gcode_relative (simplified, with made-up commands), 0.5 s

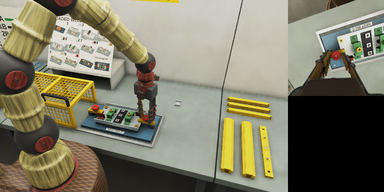R 398 -256 901, 0 0 -100, 30 95 0, 42. Camera -364 -461 1603, 77 22 -60, 25 -97 -2

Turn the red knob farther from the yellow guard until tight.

G91 G1 X0.2 Y-0.2 Z5.9 A-0.3 B0.0 C59.0 S42.3
